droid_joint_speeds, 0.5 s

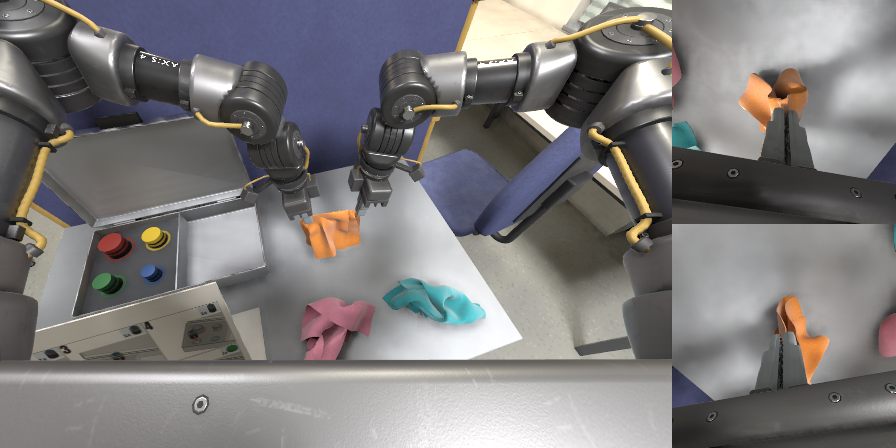R joints 98 15 -103 102 -69 8 78, 486 -60 119, -5 15 -99, -98 -17 2, 2. L joints 103 15 -110 112 -62 4 106, 464 65 119, 1 -15 -99, 98 17 -1, 2. Torso joints 717. Base. Head 0 56. Camera 122 0 601, 56 0 -83, 0 -100 0

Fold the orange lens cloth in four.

[-0.08, -0.14, -0.12, -0.48, 0.05, 0.15, -0.32, 0.99, -0.10, -0.02, -0.11, -0.38, 0.09, 0.14, -0.32, 1.00, -0.003, 0.000, 0.000, 0.000, 0.00, 0.00]
